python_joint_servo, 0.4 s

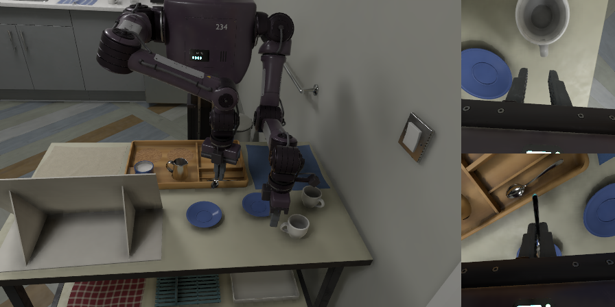R joints 94 6 -110 97 -70 1 23, 396 32 86, 0 0 -100, 38 93 0, 4. L joints 24 -3 -3 83 -5 -107 -88, 562 179 66, -1 0 -100, 99 -13 0, 30. Torso joints 776. Base. Camera 1207 -46 758, -81 11 -58, 8 99 7
right.servo_j([1.637, 0.097, -1.927, 1.685, -1.218, 0.025, 0.398])
right.gripper.move(0.004)
left.servo_j([0.418, -0.055, -0.051, 1.448, -0.093, -1.870, -1.542])
left.gripper.move(0.030)
torso.move(0.776)
base.move(0.000, 0.000, 0.000)

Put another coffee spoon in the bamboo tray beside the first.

right.servo_j([1.634, 0.075, -1.935, 1.744, -1.206, 0.003, 0.760])
left.servo_j([0.417, -0.054, -0.052, 1.445, -0.093, -1.866, -1.542])
torso.move(0.778)
